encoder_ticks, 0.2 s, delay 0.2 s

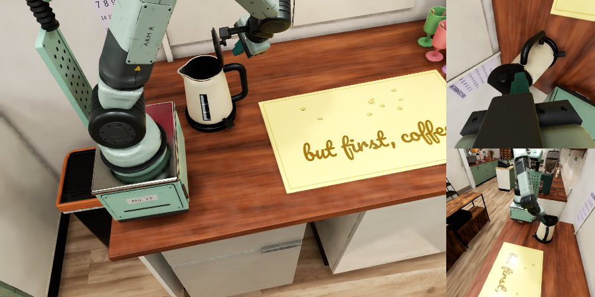R joints -2 23 23 120 37 51 -24, 299 228 1194, -33 51 -80, 25 -76 -59, 0. Camera 210 -570 1819, 0 60 -80, 99 -13 -9
2030,2315,2315,3418,2469,2624,1770,0

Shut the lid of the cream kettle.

1986,2267,2336,3475,2477,2588,1817,0
